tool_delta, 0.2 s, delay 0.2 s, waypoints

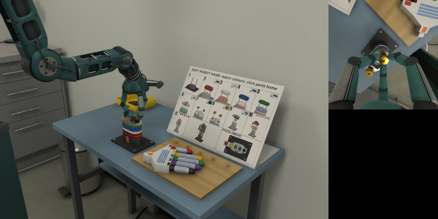R -108 455 1072, 0 100 1, -55 0 -83, 23, tips 0 -19 153, 18 10 153, -16 9 153. Base. Camera 590, 0 38 93, 100 1 0

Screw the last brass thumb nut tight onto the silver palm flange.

R500501500499501500520t500490500i508504499m492505500 B500500501
